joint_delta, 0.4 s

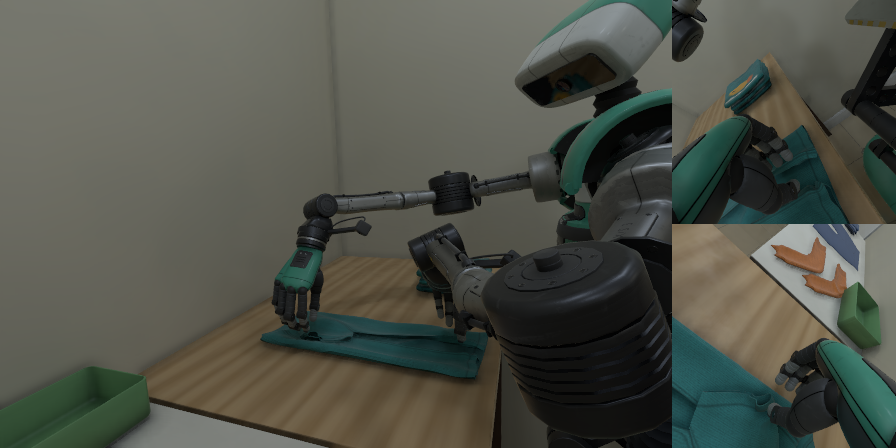R joints 89 6 -81 59 92 -65 -40, 575 99 860, 7 -13 -99, 4 99 -13, 23, tips 15 28 125, 21 66 125, 4 66 125, -13 66 122, -27 68 109. L joints 62 69 -71 140 91 -48 -32, 292 52 856, -1 -17 -99, 3 99 -17, 23, tips 15 -28 124, 21 -66 125, 4 -66 125, -13 -66 122, -28 -68 109. Torso joints 205. Base. Camera 205 773 1160, 40 -90 -15, -92 -40 -6

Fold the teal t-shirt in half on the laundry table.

R491612529646504519568501t500500500i500500500m500500500r500500500l500500500 L590424494494458373626501t500500500i500500500m500500500r500500500l500500500 T502 B500500500
